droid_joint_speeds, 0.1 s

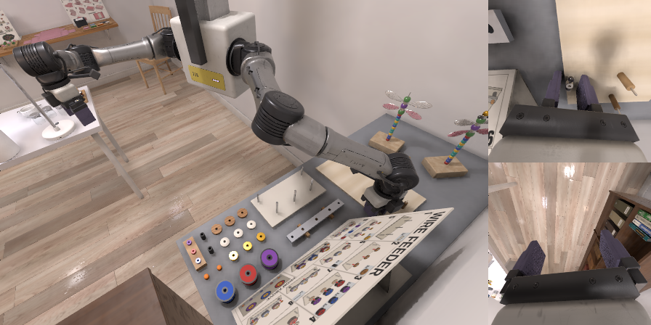R joints 95 21 -72 84 -88 110 -116, 559 -81 1087, 0 0 -100, 0 100 0, 94. L joints 96 39 112 82 81 65 119, 199 769 821, -1 0 -100, -84 54 1, 28. Torso joints 330. Base. Camera 693 727 1450, -50 -48 -72, -61 79 -10

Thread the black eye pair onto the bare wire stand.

[0.00, 0.00, 0.00, 0.01, 0.00, 0.00, 0.00, 0.00, 0.01, 0.06, 0.03, -0.06, -0.01, 0.05, 0.00, 0.91, 0.000, 0.000, 0.000, 0.00]
